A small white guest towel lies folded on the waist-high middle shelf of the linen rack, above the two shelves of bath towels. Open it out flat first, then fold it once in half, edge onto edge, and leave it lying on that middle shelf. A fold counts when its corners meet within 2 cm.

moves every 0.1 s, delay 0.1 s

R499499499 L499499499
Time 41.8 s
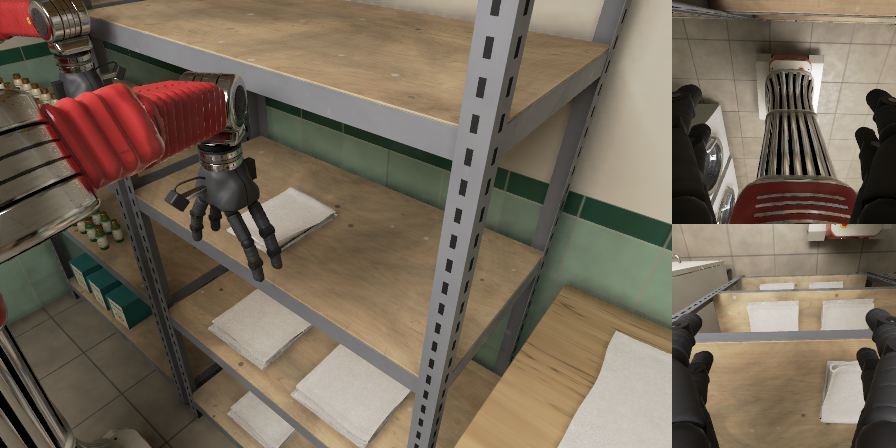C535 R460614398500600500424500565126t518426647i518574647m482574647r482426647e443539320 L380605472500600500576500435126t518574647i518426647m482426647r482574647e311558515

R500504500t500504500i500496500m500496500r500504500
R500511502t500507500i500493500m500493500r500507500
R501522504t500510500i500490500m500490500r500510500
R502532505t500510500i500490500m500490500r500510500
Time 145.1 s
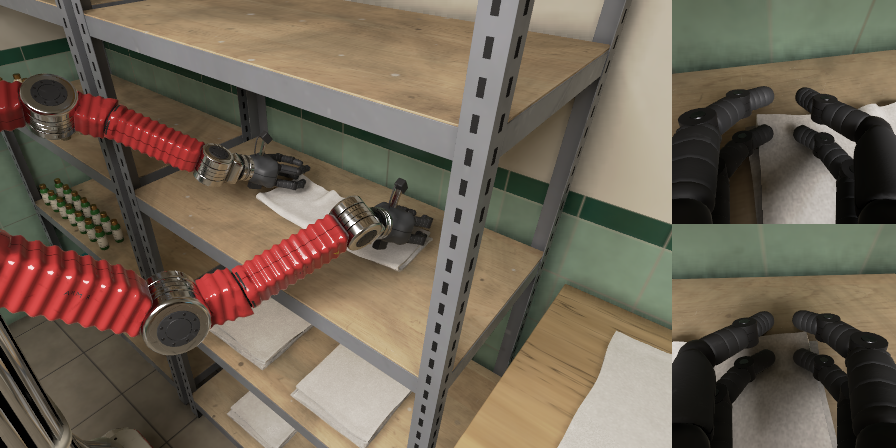C535 R542646459558547566575500434012t518485646i518514646m482515646r482485646e438630380 L478647515575538554559500419016t518516646i518484647m482484646r482516646e359588477

R499505500t500498501i500504501 L500504498500501500500t500497499i500506498m500505498r500495498
Ri500507503m500507503 L500501499t500502502i500496502m500497502r500504502
Rm500505502r500496502 Lt500501500r500503501
Rm500505502r500496502 Lt500502501m500496502r500504502
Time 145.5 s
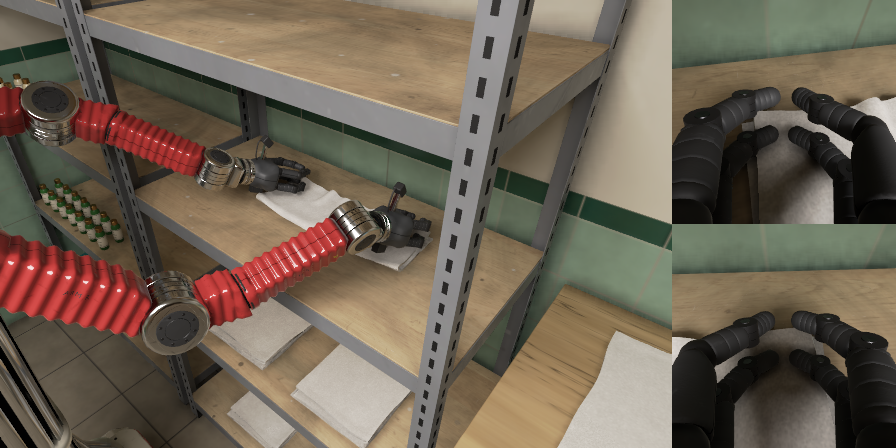C535 R542648460558547566575500434013t518485646i518514646m482512646r482487646e437631380 L478648514576538554558500418010t518514646i518488646m482487646r482512646e360591475

hold
Rm500504501 Lm500497501r500503501
R501500498m500504501r500497501 L497499501
R502500496m500504501r500496501 L496499501m500497501
R502499495m500504501 L495498502
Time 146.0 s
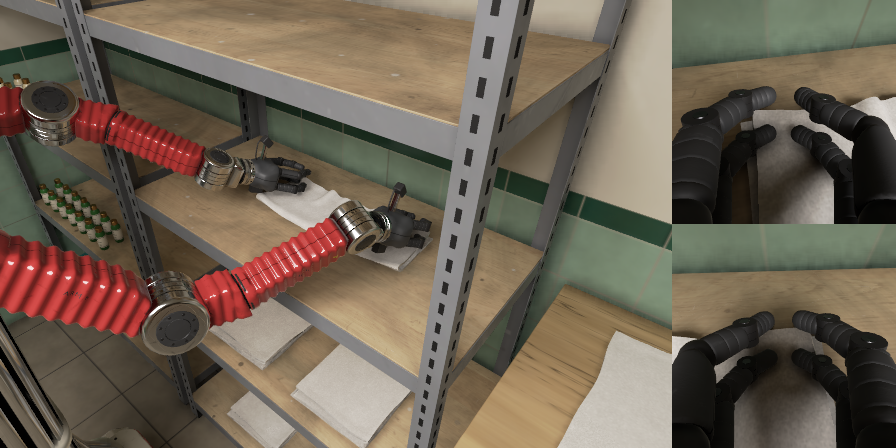C535 R542648459558547566575500434014t518485646i518515647m482514646r482486647e437631380 L478649515576538554558500418014t518515647i518486647m482486647r482515647e359591476

R502500495m500504501 L495498501
R502500494m500504501 L495499501
R502499494 L495499501
R502499494r500500501 L495499501m500498500
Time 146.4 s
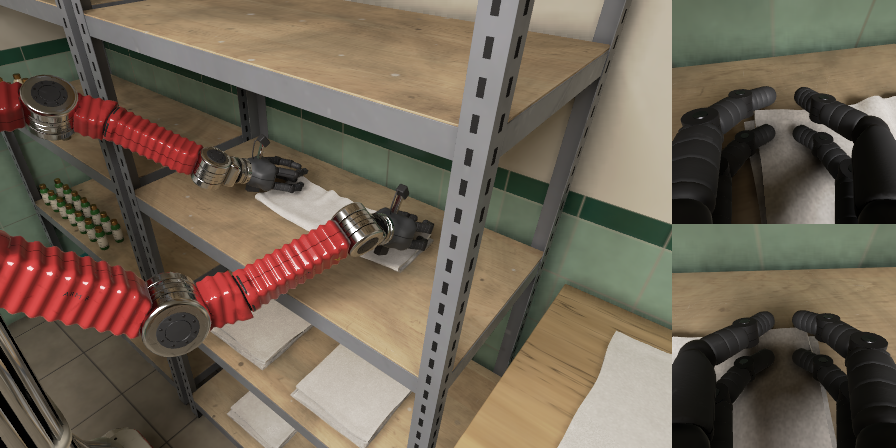C535 R543648458558547566575500434014t518485646i518515647m482515647r482483647e438631379 L476648515576537554558500418014t518515647i518486647m482485647r482516647e358589479

R503500495r500501500 L495499501e498494504
R502500496r500503499 L496499501r500499500
hold
Rr500504498 Lr500498499
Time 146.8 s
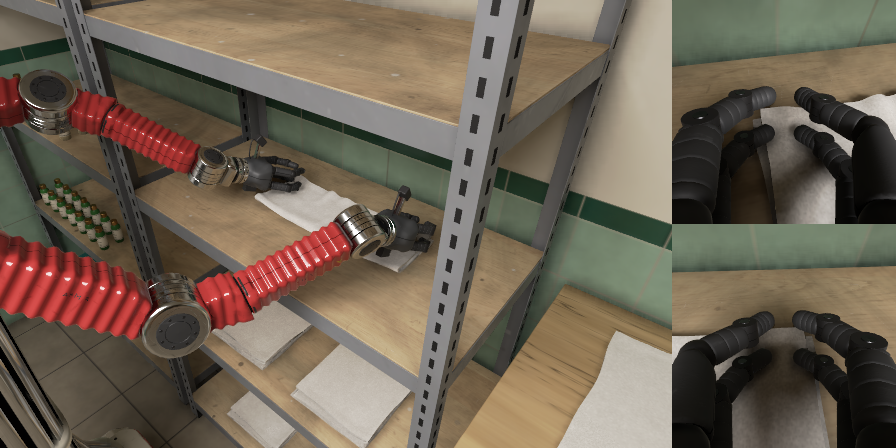C535 R544648456558547567575500434014t518485646i518515647m482516647r482481648e438630378 L474648516576537554558500418014t518515647i518486647m482484647r482517647e357587481

Rr500504499 Lr500497499
Rt500498500i500502500m500505501r500502499 Lt500501500i500498500m500498500r500499499
R502498497r500502499 L499497500t500502500i500497500m500497500
R503496496i500502500 L498495500500499500500t500501500i500498500
R502491495t500496500i500505500m500508500r500498499 L497490500500496500500t500504500i500496500m500494500r500503499
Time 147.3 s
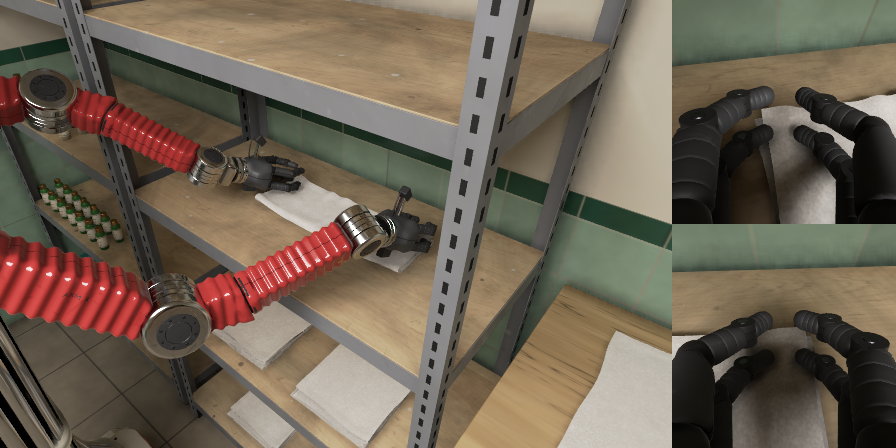C535 R544648456558547566575500434017t518484646i518516647m482518647r482484647e438630378 L474648516575538554558500419017t518517647i518484647m482482647r482517647e357587481

R501485495500499500500t500492501i500508500m500511500r500492500e504497493 L497485499500494500500t500507500i500493500m500494500r500507500
R500480493t500492500i500508500m500508499r500491500 L496480497500491501500t500508500i500492500m500494500r500508500
R499477491t500495500m500502500 L494478495499489501500
R498480490 L492479494499490502500
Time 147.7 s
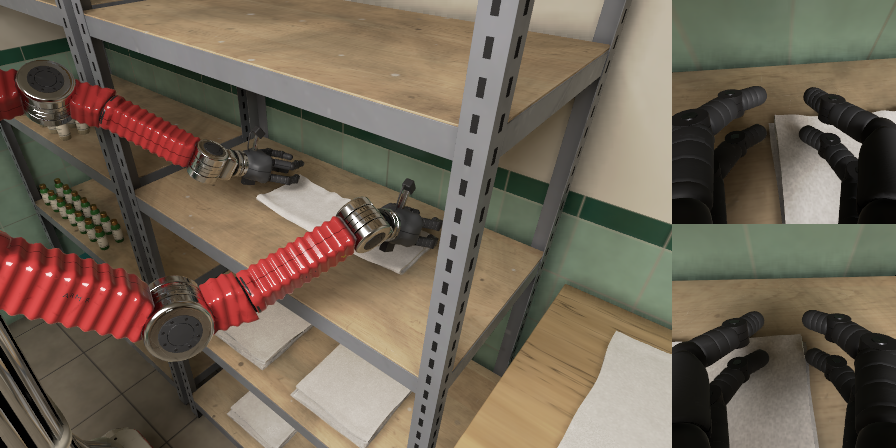C535 R545642454557547567576500435032t518476647i518524647m482527647r482477646e440629376 L472642516569538561567500425031t518524647i518477647m482476647r482523646e358583481

R498484491m500498500 L492483496499491502500
R498490494 L495490497499494501500
hold
hold
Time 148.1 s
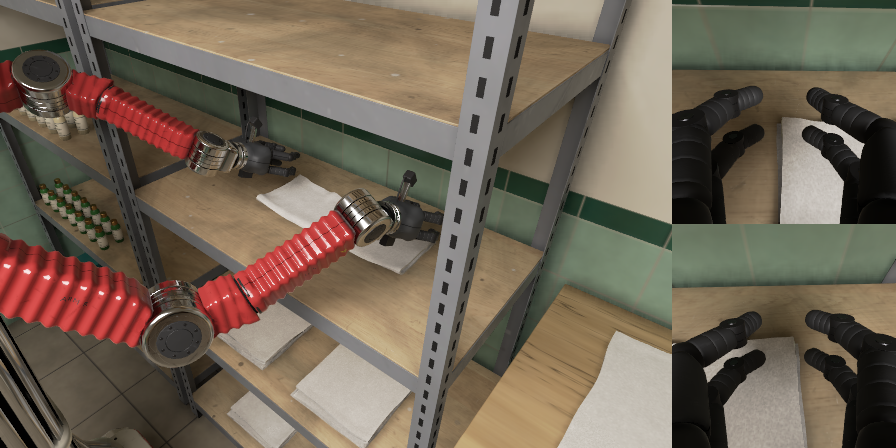C535 R544637450557548567576500435034t518475647i518525647m482526647r482475646e441629373 L469637515561541568574500433035t518525647i518475647m482475647r482525646e359578480

hold
hold
hold
R494496493t500496500i500503500m500503500r500496501 L494495493499499500500t500503500i500497500m500497500r500503500
R487494485t500493500i500507500m500507500r500493501 L488493485498497501500t500506500i500493500m500493500r500507500
